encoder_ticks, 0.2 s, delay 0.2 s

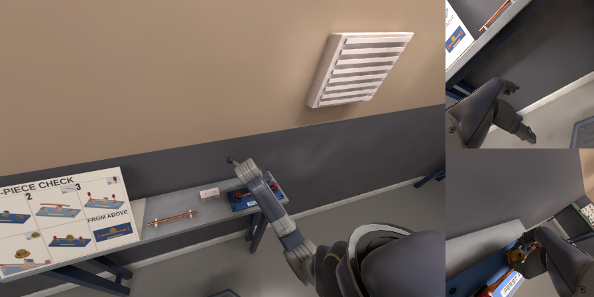R joints 33 25 -47 102 -18 -107 66, 478 -276 949, 1 0 -100, 51 -86 1, 22, tips 12 30 124, 26 68 126, 6 66 124, -10 42 56, -22 41 51. L joints 1 -53 -6 86 25 19 -23, 170 172 697, 23 0 -97, -97 -8 -23, 96, tips 15 12 123, 21 -106 124, 4 -106 125, -13 -107 122, -28 -104 102. Torso joints 655. Base. Head -15 40. Camera 115 -22 1526, 74 -20 -64, -26 -97 0
2426,2334,1509,3210,1845,836,2797,22,12,30,124,26,68,126,6,66,124,-10,42,56,-22,41,51,2061,1444,1976,3029,2333,2267,1791,96,15,12,123,21,-106,124,4,-106,125,-13,-107,122,-28,-104,102,655,0,0,2048,1876,2504

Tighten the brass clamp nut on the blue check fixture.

2345,2371,1568,3148,1819,750,2923,7,19,60,111,21,46,119,6,55,119,-10,43,56,-21,41,51,2061,1444,1976,3028,2333,2269,1791,96,15,12,123,21,-106,124,4,-106,125,-13,-107,122,-28,-104,102,655,0,0,2048,1876,2504
